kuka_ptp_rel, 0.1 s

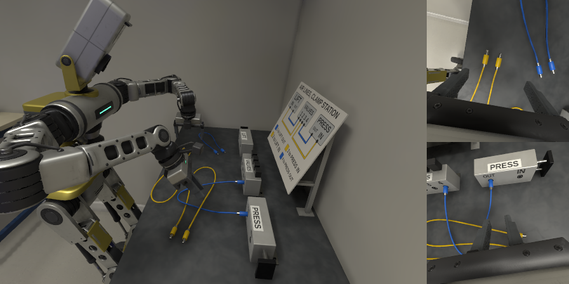R joints 108 57 -108 123 -114 65 63, 479 -197 146, 55 9 -83, 16 -99 0, 28. L joints 89 53 -87 122 -95 106 158, 368 246 110, -1 27 -96, 100 2 0, 108. Torso joints 401. Base. Camera 547 -722 581, -6 89 -45, 99 9 5

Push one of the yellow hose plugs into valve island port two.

L: GRIP(76.5)
